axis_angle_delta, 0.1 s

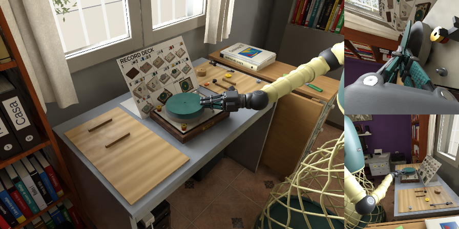R 583 252 114, 66 74 -10, -7 -8 -99, 3. Base. Camera -58 887 734, 64 -46 -61, -59 -81 -1

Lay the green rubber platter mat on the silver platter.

position: 0.0 0.0 -0.5; rotation: 0.84 -0.47 -0.28 0.1; gripper: 0.0
base: 0.0 0.0 0.0
